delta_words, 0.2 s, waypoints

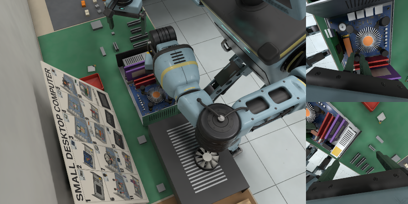R -108 684 721, 0 100 0, -96 0 26, 110. L 15 784 557, 0 100 0, -100 0 5, 17. Base. Camera 1641, -2 86 51, 100 2 0

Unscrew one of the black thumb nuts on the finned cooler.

R down 1 tipaway 0 L right 0 ccw 29 close 3 B500500500
